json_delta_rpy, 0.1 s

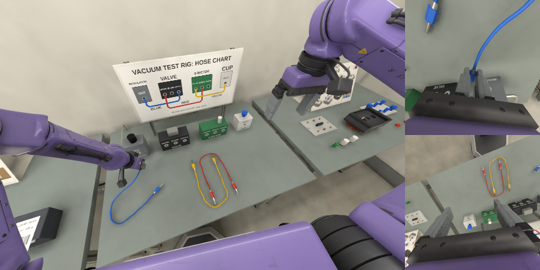R 382 -306 434, 0 0 -100, 0 100 0, 94. L 487 231 76, 29 -11 -95, 33 94 -1, 16. Base. Head -10 50. Camera 125 -14 696, 63 -11 -77, -18 -98 0

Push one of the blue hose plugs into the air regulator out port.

{"left": {"position": {"x": 4.2, "y": 2.8, "z": -2.4}, "rotation": {"roll": 0.0, "pitch": 0.1, "yaw": 5.9}, "grip": 0.00}}
